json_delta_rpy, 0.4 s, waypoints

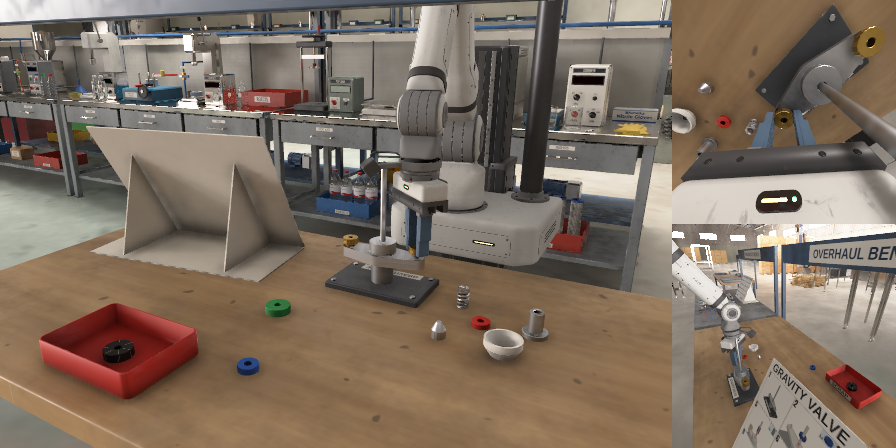R 456 80 90, 0 0 -100, -63 -78 0, 27. Base. Camera 1275 421 420, -81 -50 -31, -52 85 -1

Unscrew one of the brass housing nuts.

{"arm": {"position": {"x": 0.3, "y": 0.1, "z": 1.7}, "grip": 0.38}, "base": {"forward": 0.2, "left": 0.0, "turn_left": 0.0}}
